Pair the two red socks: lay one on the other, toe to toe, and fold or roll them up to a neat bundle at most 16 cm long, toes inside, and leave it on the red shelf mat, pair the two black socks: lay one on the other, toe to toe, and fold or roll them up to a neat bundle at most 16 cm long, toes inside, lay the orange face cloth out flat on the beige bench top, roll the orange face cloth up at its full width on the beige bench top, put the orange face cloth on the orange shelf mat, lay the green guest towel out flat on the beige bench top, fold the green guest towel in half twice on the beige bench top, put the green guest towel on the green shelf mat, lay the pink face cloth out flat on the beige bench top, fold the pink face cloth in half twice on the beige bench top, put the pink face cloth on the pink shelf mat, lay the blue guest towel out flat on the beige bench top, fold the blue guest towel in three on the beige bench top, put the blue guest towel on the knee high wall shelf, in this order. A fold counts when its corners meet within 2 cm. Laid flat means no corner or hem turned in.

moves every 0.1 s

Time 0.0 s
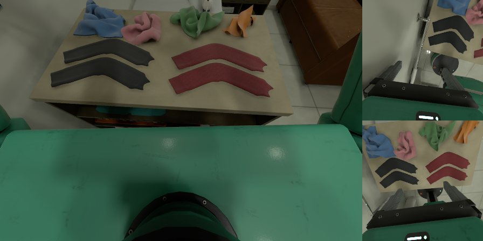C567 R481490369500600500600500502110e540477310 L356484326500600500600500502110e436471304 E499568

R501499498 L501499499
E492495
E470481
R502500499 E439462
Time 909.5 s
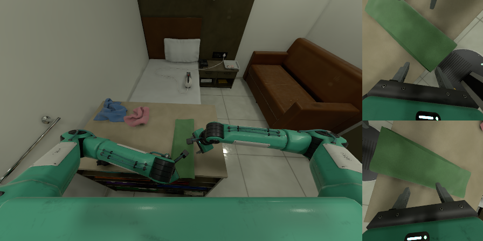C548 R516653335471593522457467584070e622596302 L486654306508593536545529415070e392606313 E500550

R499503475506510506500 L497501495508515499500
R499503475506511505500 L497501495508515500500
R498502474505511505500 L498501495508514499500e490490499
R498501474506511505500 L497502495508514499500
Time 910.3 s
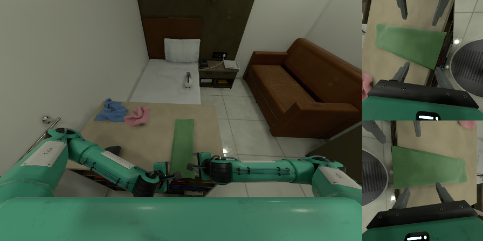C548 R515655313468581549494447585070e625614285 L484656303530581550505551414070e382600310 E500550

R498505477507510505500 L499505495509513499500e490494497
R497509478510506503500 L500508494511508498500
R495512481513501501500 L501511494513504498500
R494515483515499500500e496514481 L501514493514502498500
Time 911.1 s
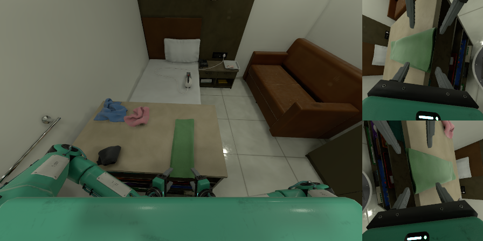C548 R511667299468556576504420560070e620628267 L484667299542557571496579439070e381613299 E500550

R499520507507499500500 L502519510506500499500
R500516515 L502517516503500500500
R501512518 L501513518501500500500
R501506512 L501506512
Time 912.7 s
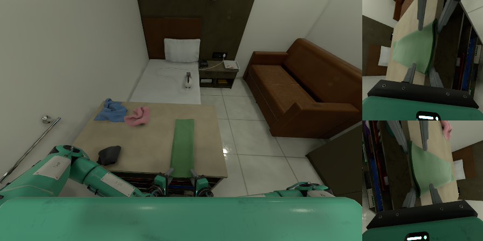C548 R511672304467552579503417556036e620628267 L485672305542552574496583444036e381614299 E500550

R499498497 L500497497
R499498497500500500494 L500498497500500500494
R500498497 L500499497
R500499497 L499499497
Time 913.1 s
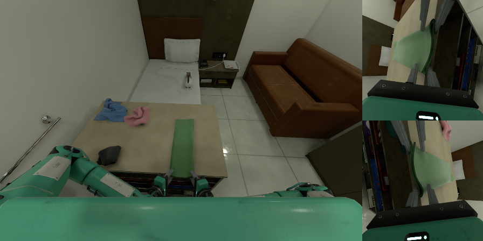C548 R511671303467552579503417556024e620629266 L485671304542552574496583444024e381614298 E500550

Re499500503
hold
hold
hold
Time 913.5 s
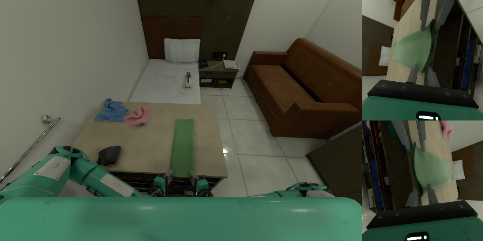C548 R511671302467552579503417556024e620629267 L485671304542552574496583444024e381614298 E500550

R500499499500500500493 L501500499500500500495
R500500499500500500490 L501500499500500500490
L500500498
R500500498500500500495 L500500498500500500495
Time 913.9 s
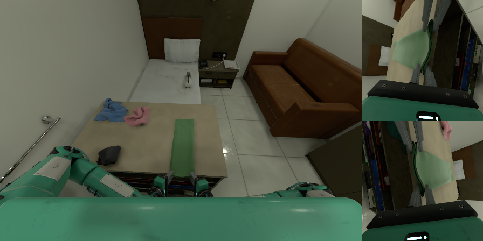C548 R511671302467552579503417556009e620629267 L485671303542552574496583444009e381614298 E500550

R500500498
R500501498500500500497 L500501499500500500497
hold
R500501498
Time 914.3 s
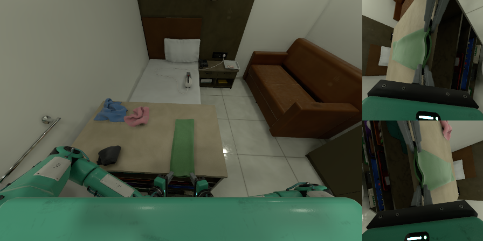C548 R511672302467552579503417556006e620629266 L485671303542552574496583444006e381614298 E500550

L500500498
L500501498
R500500499500500500490 L500500498500500500490
hold
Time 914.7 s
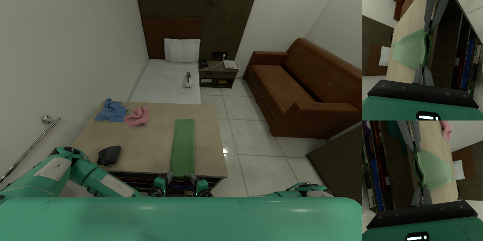C548 R511672302467551579503417555005e620629266 L485672303542552575497583444005e381615298 E500550

hold
R500500498
hold
hold
R500500499
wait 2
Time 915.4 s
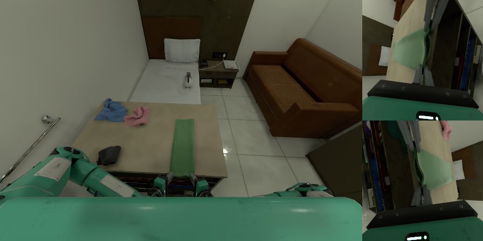C548 R511672302467551579503417555005e620629266 L485672303542552574496583444005e381615298 E500550

R500491500494500500500 L500490501494500500500e497489508
R500481501488500500500 L500480502488500501500e494481513
R500477502486500501500 L500477502486500501500e493477514
R501478503486500501500 L500478502486500501500
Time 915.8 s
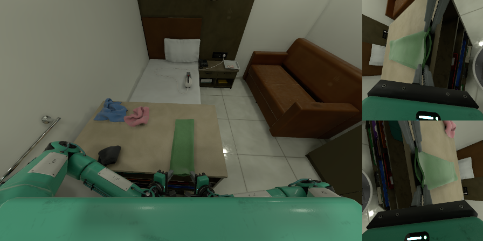C548 R511667302467560573504423564005e621626270 L485666304541560568496576435005e379608302 E500550

R501479502485500501500 L501478503486500501500
R500479502485500501500 L501479503485500501500
R499479503486500501500 L500479503485500501500
R499480504486500500500 L500479503485500501500
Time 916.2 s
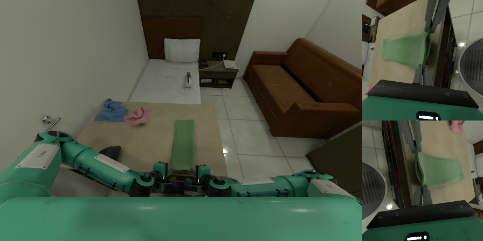C548 R511657304466575557505441581005e622622277 L485656305540576552495558419005e377598307 E500550

R500479503485500500500 L500479503485500501500e497468516
R500478503485500501500 L500479502485500501500e497466515
R500478503484500501500 L500478502485500501500
R500477502484500501500 L500476502484500501500
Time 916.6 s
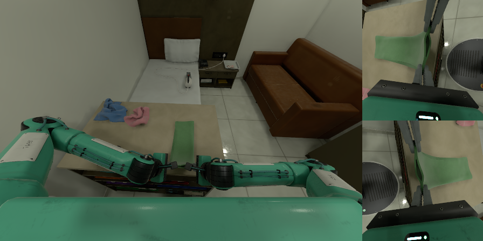C548 R511648305465585539505460592005e621616286 L485647307539586534494539408005e376585313 E500550

R501475501484500501500 L500476502483500501500
R501475502483500501500e500480522 L500476502483500501500
R500475502483500501500e499480522 L500476502484500501500
R500475502483500501500 L499475502484500501500
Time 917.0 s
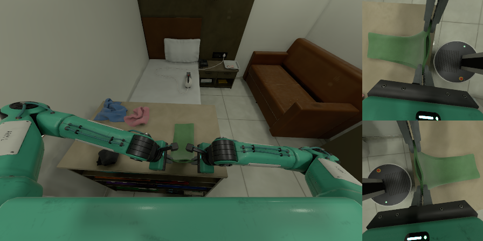C548 R511638307464591520506481598005e621608295 L485638308538591515494519402005e374570316 E500550

R500475499483500501500 L500475500483500501500
R500475496484500501500 L500475496483500501500e499476502
R500475492487500501500 L500475491486501501500e499480502
R500476489490500500500 L500475487490500500500e499485500
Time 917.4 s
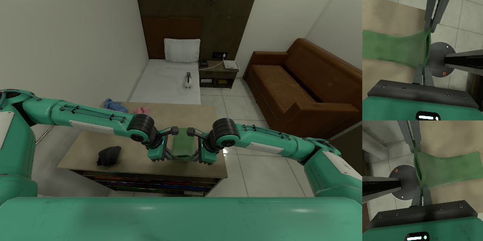C548 R511626306462592497506506600005e620603300 L485626307537593491494493400005e374560317 E500550

R500480488491500500500 L499479487491500500500
R499483492492500500500 L499484492492500501500
R499494501493500500500 L500494501493500501500
R500501511494500501500 L501501511494500501500
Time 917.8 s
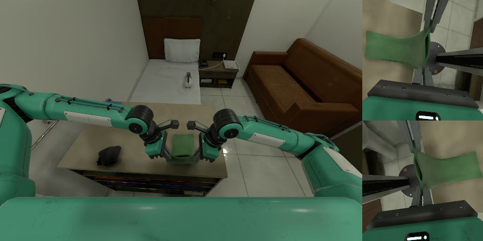C548 R511620304462592486506517598005e619601303 L485620305536591481494482402005e373557317 E500550

R501508519495500501500 L501508519495500500500
R502512523495500500500 L502512523495500500500
R502514524495500499500 L502514524495500501500
R501514524494499499500 L501515524495501502500
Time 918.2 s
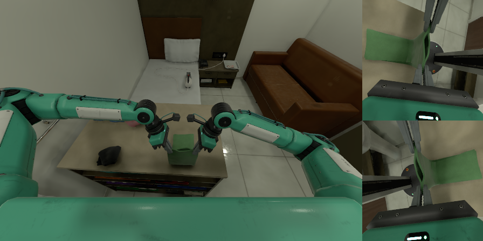C548 R511625313462590479506525597005e619601303 L486625314535590473494474404005e375561318 E500550

R501515524494499498500 L501515524495501503500
R502515524494500498500 L502514524494500503500
R502515523494500498500 L502515524494500503500e516507510
R502515522494499498500 L501516523494501503500e515507509
